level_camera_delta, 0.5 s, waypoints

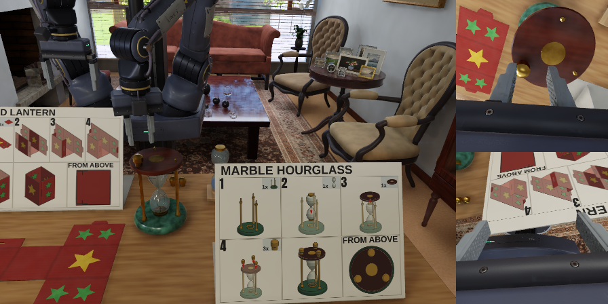R -412 267 878, 0 100 0, -100 0 2, 110. L -202 353 733, 0 100 1, 94 -1 35, 38. Base. Camera 615, 2 46 89, 100 -3 0

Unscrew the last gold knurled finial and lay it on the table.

R500500501 L493513482500583501500 B500500500
